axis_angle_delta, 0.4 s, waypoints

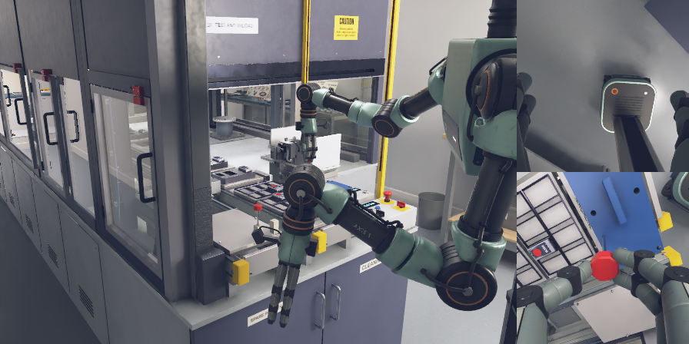R 520 -592 381, 0 1 -100, -51 86 0, 17, tips 0 -17 145, 12 18 147, -12 16 146. L 428 229 310, 13 1 -99, 2 -100 0, 126, tips 0 75 145, 12 -74 147, -12 -74 147. Base. Camera 278 989 798, 25 -92 -29, -97 -26 0

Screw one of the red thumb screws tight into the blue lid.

right position: -2.3 -3.2 -0.5; rotation: -0.84 0.46 -0.28 0.1; gripper: 0.3; thumb: 0.0 1.2 -0.4; index: 0.0 -1.0 -0.3; middle: 0.0 -0.9 -0.3
left position: 0.0 0.0 0.0
base: 0.0 0.0 0.0
